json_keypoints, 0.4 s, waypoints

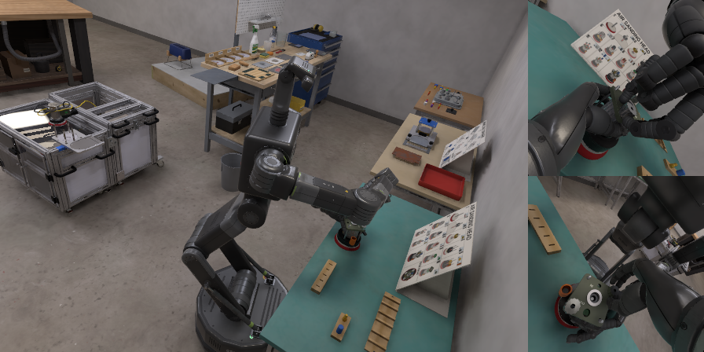R 355 43 944, 0 1 -100, -98 -18 0, 26, tips 14 26 124, 24 67 125, 7 67 126, -10 40 64, -21 39 59. L 388 16 895, 33 -94 -9, -94 -33 1, 51, tips 13 -16 128, 28 -85 127, 2 -80 131, -13 -118 118, -30 -109 99. Base. Camera 105 -1127 1840, -9 82 -56, 97 21 14
{"right": {"points": [354.4, 42.8, 1064.2, 377.2, 47.7, 944.3, 331.9, 39.3, 944.2], "thumb": [14.4, 26.0, 124.3], "index": [24.1, 67.0, 125.4], "middle": [6.7, 67.3, 125.7], "ring": [-9.6, 40.3, 64.2], "little": [-21.1, 38.8, 58.7]}, "left": {"points": [348.7, 128.6, 905.6, 354.3, 3.9, 895.4, 421.6, 27.4, 894.6], "thumb": [12.5, -15.7, 127.6], "index": [27.8, -84.6, 127.4], "middle": [2.1, -79.5, 131.1], "ring": [-13.5, -117.9, 117.6], "little": [-30.4, -108.9, 99.3]}, "base": [0.0, 0.0, 0.000]}

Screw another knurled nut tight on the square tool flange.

{"right": {"points": [353.1, 44.1, 1065.0, 366.7, 63.6, 945.1, 339.7, 26.2, 944.8], "thumb": [14.0, 26.0, 124.3], "index": [24.1, 66.8, 125.3], "middle": [6.8, 67.1, 125.8], "ring": [-9.6, 40.3, 65.5], "little": [-20.8, 39.0, 59.2]}, "left": {"points": [348.4, 128.7, 906.0, 361.7, 6.7, 895.5, 414.3, 25.2, 895.4], "thumb": [14.7, -49.1, 122.8], "index": [25.1, -67.5, 127.3], "middle": [2.7, -69.0, 129.1], "ring": [-13.5, -117.4, 118.0], "little": [-31.1, -110.4, 98.2]}, "base": [0.1, 0.1, 0.000]}
